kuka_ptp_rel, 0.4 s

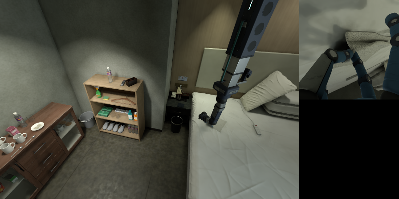R joints -92 -6 84 71 -55 21, 199 216 48, 54 4 -84, 84 4 54, 0, tips 0 1 143, 89 0 145, 1 11 151, -90 0 145. Torso joints 410. Base. Camera -1132 -794 1529, 29 75 -60, 93 -37 0

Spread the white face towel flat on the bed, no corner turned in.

PTP_REL {A1 5.16, A2 6.78, A3 -4.24, A4 7.51, A5 -6.81, A6 -0.74}
GRIP(0.2)
